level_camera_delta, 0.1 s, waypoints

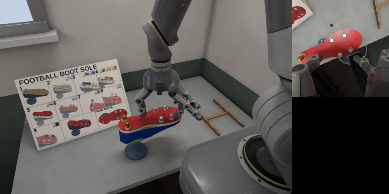R 47 452 527, 4 100 0, 99 -4 -13, 93, tips 0 -66 176, 30 122 160, 0 51 178, -30 125 157. Base. Camera 656, -1 59 81, 100 2 0

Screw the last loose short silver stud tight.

R500501500500455498473t500512500i500503497m500483482r500500500 B501500500
